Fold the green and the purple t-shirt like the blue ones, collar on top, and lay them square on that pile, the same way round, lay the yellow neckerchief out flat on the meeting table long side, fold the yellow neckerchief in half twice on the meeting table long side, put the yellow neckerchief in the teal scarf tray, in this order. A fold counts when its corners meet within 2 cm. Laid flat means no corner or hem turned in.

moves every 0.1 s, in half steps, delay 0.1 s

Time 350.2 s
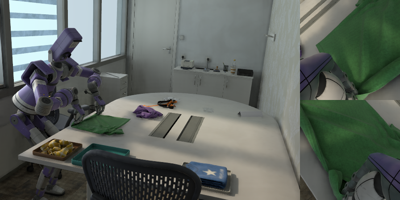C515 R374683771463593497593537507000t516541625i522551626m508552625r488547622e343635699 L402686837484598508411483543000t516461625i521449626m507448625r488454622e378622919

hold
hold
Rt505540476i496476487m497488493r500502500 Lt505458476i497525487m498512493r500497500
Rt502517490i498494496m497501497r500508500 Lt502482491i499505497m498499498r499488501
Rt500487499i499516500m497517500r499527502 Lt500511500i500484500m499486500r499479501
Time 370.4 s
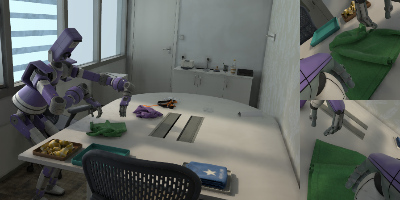C515 R409672776501600500596500473031t515524624i521570625m504570625r487571621e361639713 L455675803500600500519500598031t515476625i521430625m504430625r488429622e408624872

R472530532500518500500 L503518482501512498500
R486518517 L503510490500506500500
L501504496500502500500
hold
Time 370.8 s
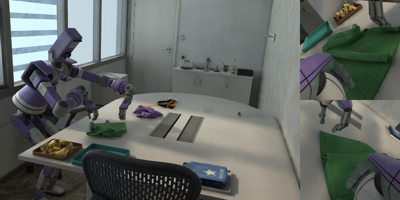C515 R401679784500600500591500458031t515524624i521570625m504570625r487571621e363647722 L456679799500600500530500596031t515476625i521430625m504430625r488429622e409625864

R500500500500500500500
hold
R502504494 L503502500
R506510487 L505506496
R509516484 L506512492
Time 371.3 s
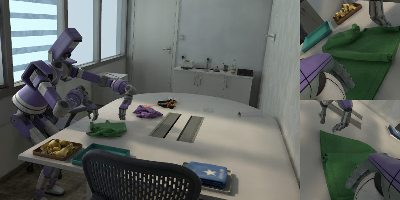C515 R401679784500600500591500458031t515524624i521570625m504570625r487571621e363647722 L456680798500600500530500595031t515476625i521430625m504430625r488429622e409625863

R508518481 L506516492
R508520486 L503520495
R506522492e494498491 L502520497
R502522497 L503522500
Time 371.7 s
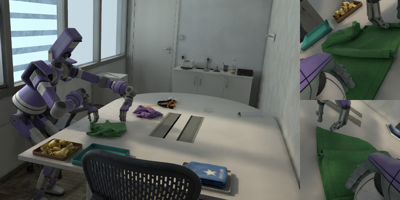C515 R403684781500600500591500458031t515524624i521570625m504570625r487571621e360647719 L457683797500600500530500595031t515476625i521430625m504430625r488429622e408627860

R501522498 L503524500
R498520499 L501522498
R497516500 L500516500
R499510502 L500510500
